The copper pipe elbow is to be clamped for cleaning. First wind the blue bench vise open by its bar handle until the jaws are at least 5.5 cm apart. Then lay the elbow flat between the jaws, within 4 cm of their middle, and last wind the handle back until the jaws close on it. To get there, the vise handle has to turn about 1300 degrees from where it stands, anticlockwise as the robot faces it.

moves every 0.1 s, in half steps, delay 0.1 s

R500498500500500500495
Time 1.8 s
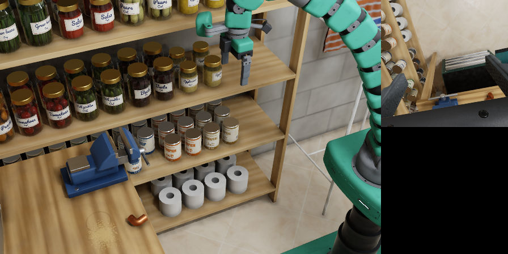C541 R533690537499600500541500409110e591632531

R496504498498502502500
R488514497496506508484
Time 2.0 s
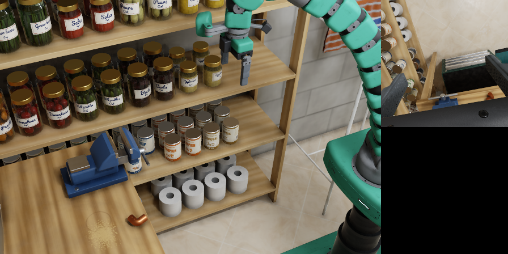C541 R532690537499600500541500409109e591632531

R476528493495510516500
R459540490491514525488
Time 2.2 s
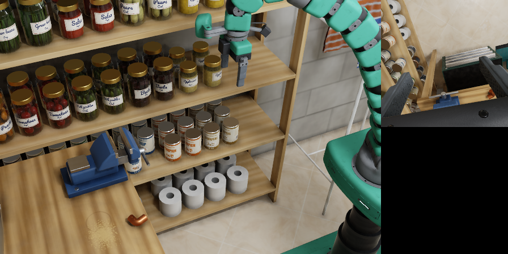C541 R531693537495600498538500408094e592633532

R449548489490516529500
R449548489490516533488
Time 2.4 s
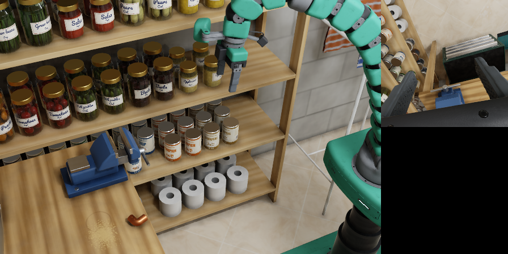C541 R524700535484599495531500405082e594634534

R449550489490516535500
R449552489490516537488
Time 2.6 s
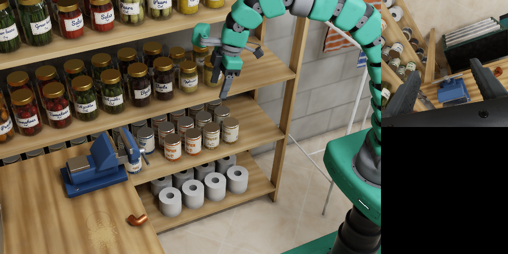C541 R520704534475597493527500404070e596635535

R447552489492514537500
R447546491492512539489
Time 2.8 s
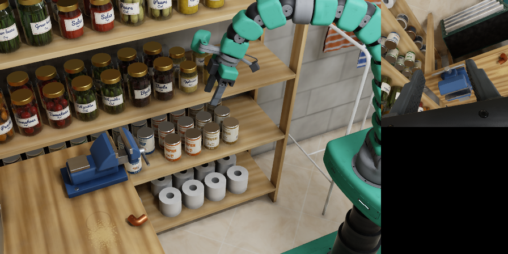C541 R514711533463592492521500402058e597637536

R447546491492508539500
R447546491494504540489
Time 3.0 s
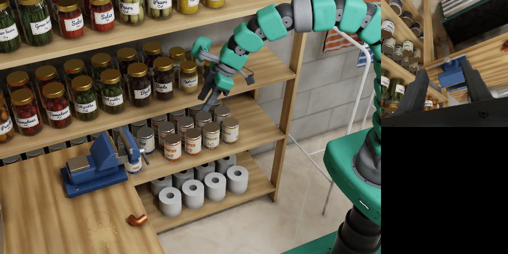C541 R508716532450586491518500402047e598640537

R447550489494502540500
R449548487492500539489
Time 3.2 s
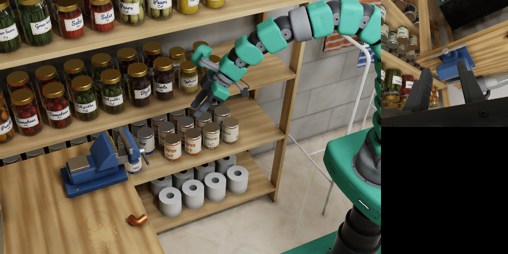C541 R502722531438578490516500401036e597644538

R447544487492496539500
R449544485494492536491
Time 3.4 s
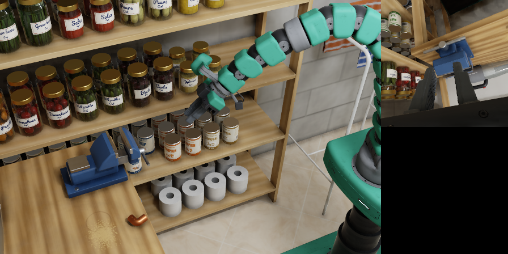C541 R496728529428569488517500401025e595649541

R449540485492490537500
R451542483492486537493
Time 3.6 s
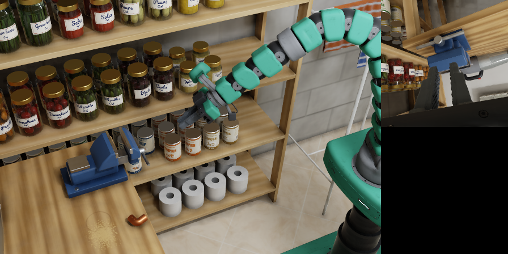C541 R490733528421559484520500402016e591657546

R453538485492486535500e471618580
R459528486492488529500e478610563
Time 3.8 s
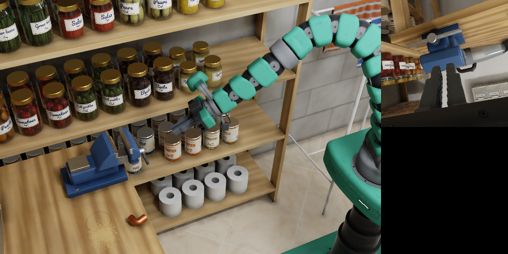C541 R485738526415548478525500403008e587668555

R463522486491488525492e483610551
R465522488491488525500
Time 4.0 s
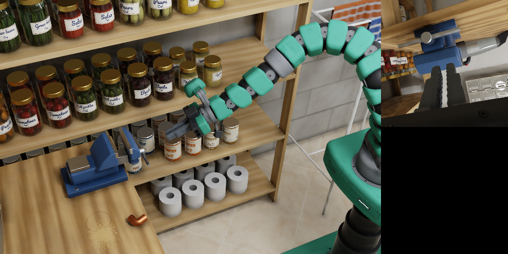C541 R481741524412539473530500405000e585679561

R469522492493490522500
R470524496493492520500
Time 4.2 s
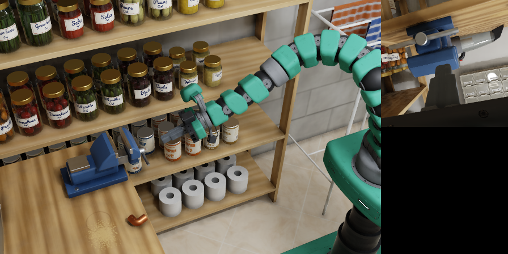C541 R477744523411532468534499406000e584692566

R471524490493490518500
R477518489495492514500
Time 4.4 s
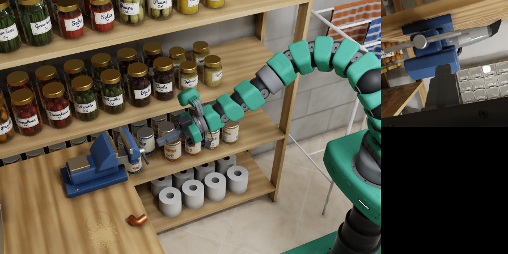C541 R474747522410525464537500407000e581699566

R482512493495494512500
R490506495
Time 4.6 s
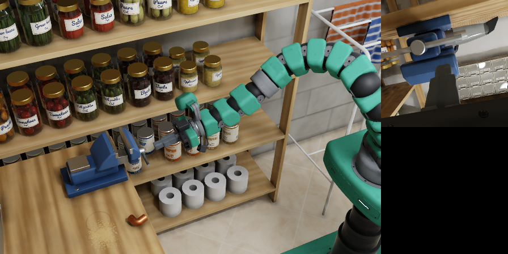C541 R471749521410520461540500408000e577700565

hold
hold
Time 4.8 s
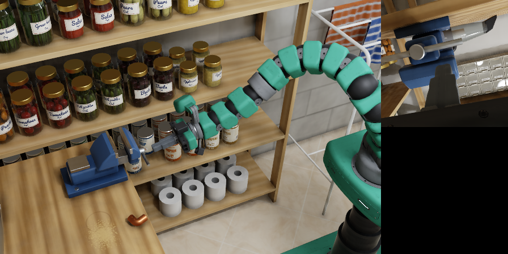C541 R470750520410518460541500409000e574702564

hold
hold
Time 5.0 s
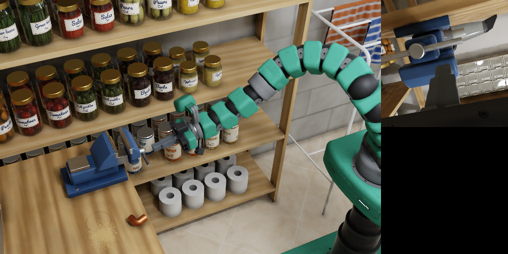C541 R470750521410518460540500409000e574702564

hold
R502494502500498500500
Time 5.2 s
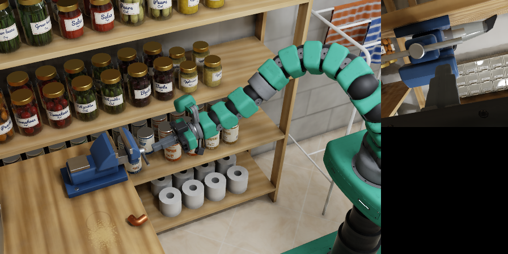C541 R470750521410518460540500408000e574702564

R502492502
hold
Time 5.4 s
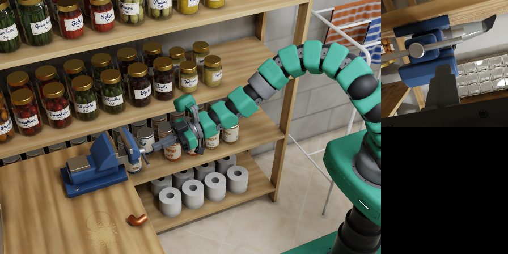C541 R470750521410518460541500409000e574702564

Re492488494
hold
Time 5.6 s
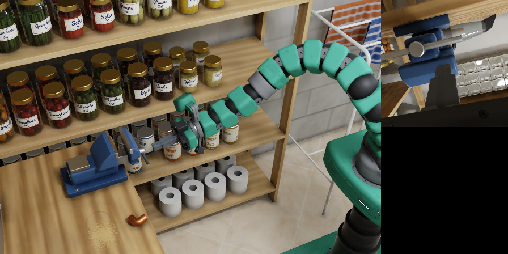C541 R470749521410518460541500409000e574701565

hold
R494498498
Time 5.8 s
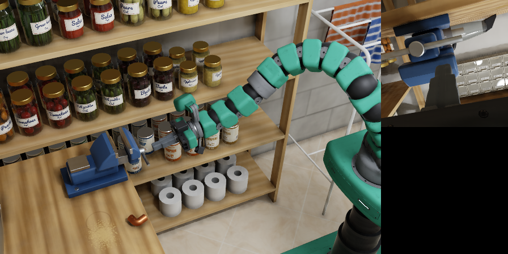C541 R470749521410518460541500409000e573700564

R486498497
R476502493
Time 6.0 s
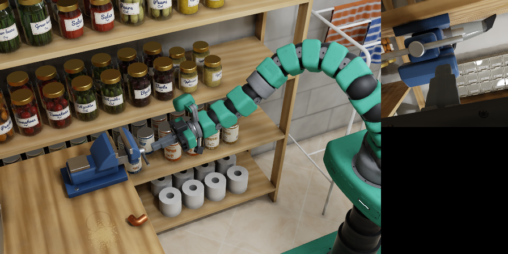C541 R469749520410518459541500409000e573700564

R468502494500502500500
R465502490
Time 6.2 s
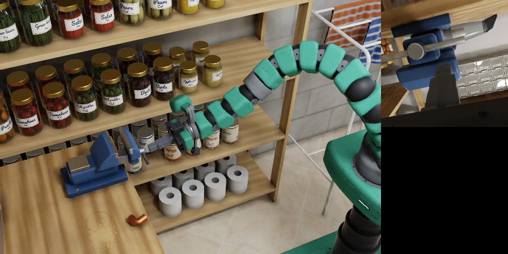C541 R466750520410518459541500409000e570699562

R473500488
R489508487
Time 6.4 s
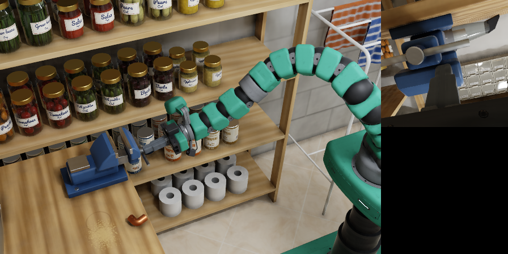C541 R462751518410518459541500409000e567700558

R503518486
R507542488
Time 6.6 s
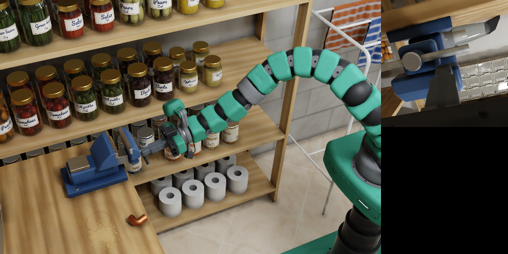C541 R462752517410518460541500409000e565701556

R504566498
R493574522
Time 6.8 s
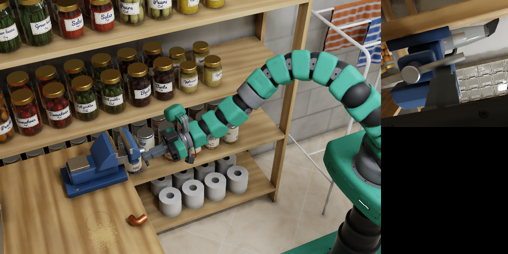C541 R462758516410517460541500409000e564704556

R483564545
R474534570
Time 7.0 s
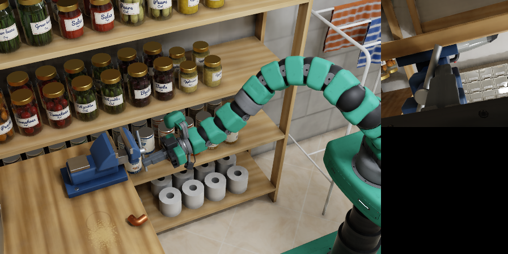C541 R461765519410517460541500409000e562710556

R471502580
R474462572
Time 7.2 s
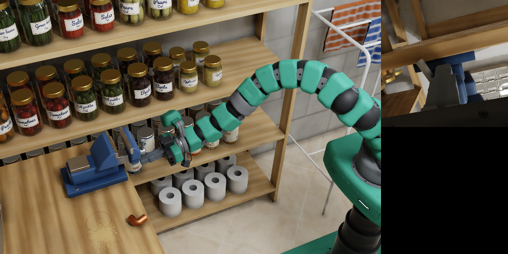C541 R458768526410517459541500409000e558713558

R483434553
R495414520
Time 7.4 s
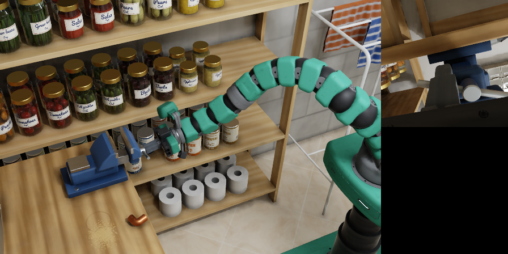C541 R455764533410518459541500409000e557711561

R509414487
R521430455
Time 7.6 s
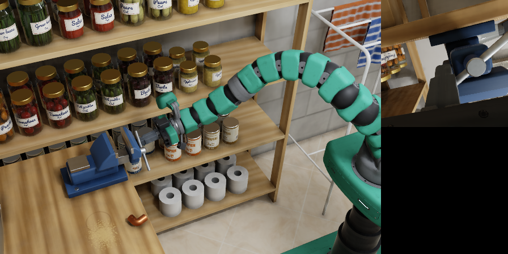C541 R455755534410518460541500409000e558704562

R532458432
R536494422
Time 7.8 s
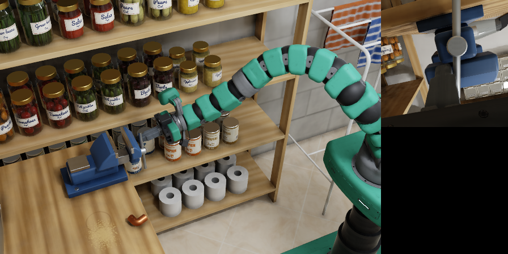C541 R458749529410518460540500408000e561698561

R532530430
R523562451e504556492
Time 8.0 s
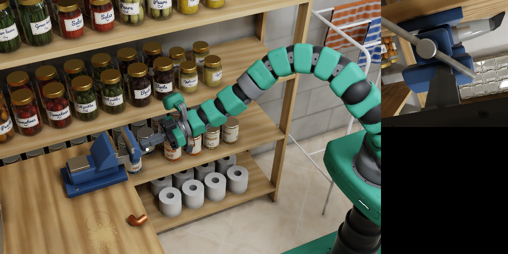C541 R462750521410517461540500408000e565698558

R511578479
R497578516
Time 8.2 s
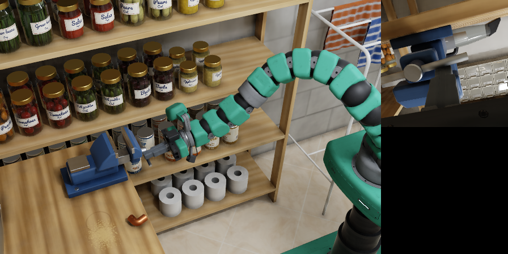C541 R463757517410517461540500408000e565703557

R485568547
R474530570
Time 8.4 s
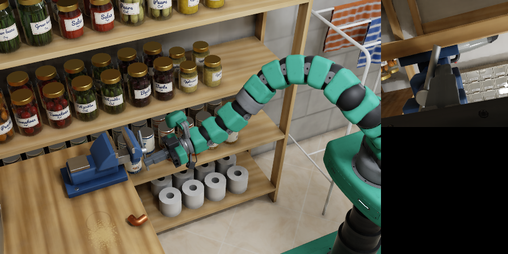C541 R462766520410517460541500409000e563710557

R470500578
R474458570
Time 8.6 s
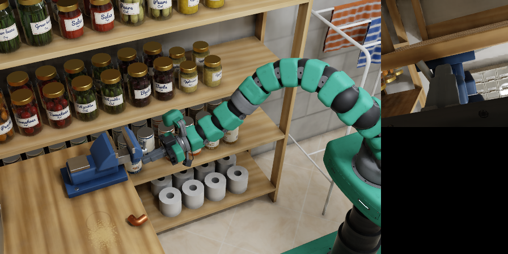C541 R459769527410517459541500409000e559713559

R483432551
R497414518
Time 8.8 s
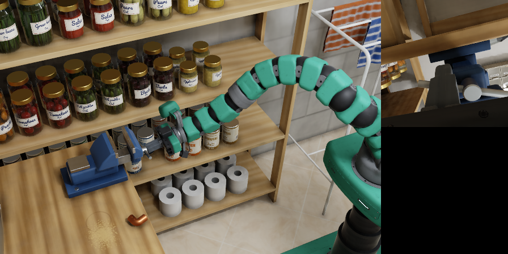C541 R457764534410518459541500409000e558710562

R509412485
R523428455
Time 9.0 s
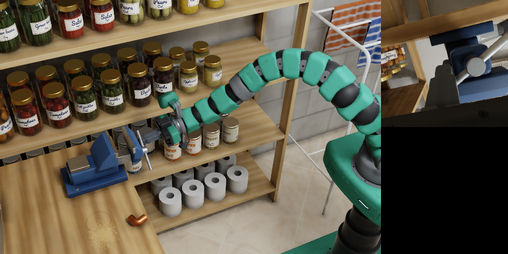C541 R457755534410518460541500409000e559704563

R532462432
R536496422
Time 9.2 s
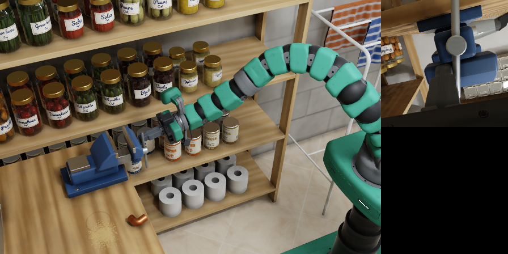C541 R460749529410518460540500408000e563698562

R532532430
R521562453e504558492
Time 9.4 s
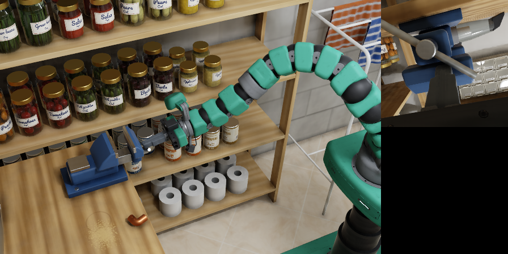C541 R463750521410517461540500408000e566698559

R509576481
R495578520
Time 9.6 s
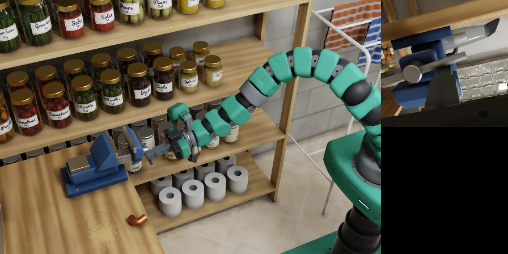C541 R465758517410517460540500408000e566703558

R485566549
R474530572
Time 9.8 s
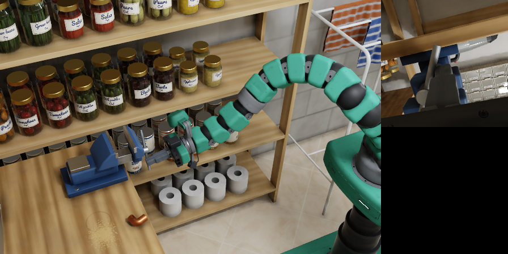C541 R464766520410517460541500409000e564710558

R470498578
R474456570
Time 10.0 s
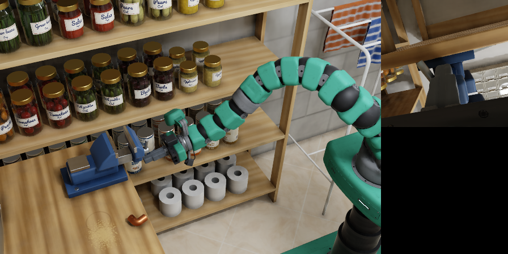C541 R461769528410518459541500409000e560712560

R483430549
R499416514
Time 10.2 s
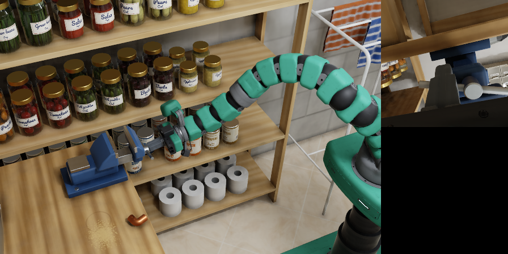C541 R458763535410518459541500409000e559710563

R511412483
R523430453
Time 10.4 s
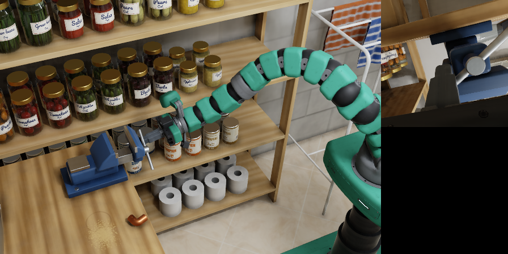C541 R458755535410518460541500409000e561703564

R532464430
R534498424
